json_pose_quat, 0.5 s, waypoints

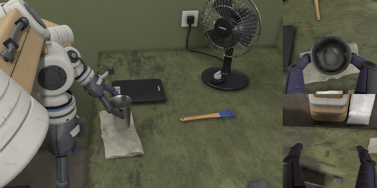R 282 21 235, 0 0 -100, 0 100 0, 126, tips 0 -74 146, 0 74 147. L 380 418 109, 65 -2 -76, -3 -100 0, 60, tips 0 41 146, 0 -36 146. Camera 393 -383 678, 6 84 -54, 100 -7 -1
{"right": {"position": [0.282, 0.021, 0.235], "rotation": [0.001, 0.000, -1.000, 0.001], "gripper": 0.126, "thumb": [0.000, -0.074, 0.146], "index": [0.000, 0.074, 0.147]}, "left": {"position": [0.380, 0.418, 0.109], "rotation": [0.007, 0.937, -0.016, 0.348], "gripper": 0.060, "thumb": [0.000, 0.041, 0.146], "index": [0.000, -0.036, 0.146]}}

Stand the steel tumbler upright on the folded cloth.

{"right": {"position": [0.283, 0.021, 0.235]}, "left": {"position": [0.373, 0.420, 0.077], "rotation": [0.008, 0.939, -0.016, 0.344], "gripper": 0.045, "thumb": [0.000, 0.027, 0.144], "index": [0.000, -0.015, 0.142]}}
